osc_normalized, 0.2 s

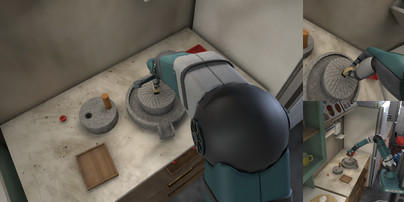R 558 -365 137, 0 0 -100, 79 -61 0, 3, tips 15 34 125, 15 61 125, 7 44 63. Base. Camera 214 19 789, 39 -40 -83, -76 -64 -5

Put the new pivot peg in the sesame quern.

[-0.004, 0.005, -0.029, -0.028, 0.011, 0.036, 1.00, 0.000, 0.000, 0.000, 0.000, 0.000, 0.000, 0.000, 0.000, 0.000, 0.000, 0.000, 0.000]
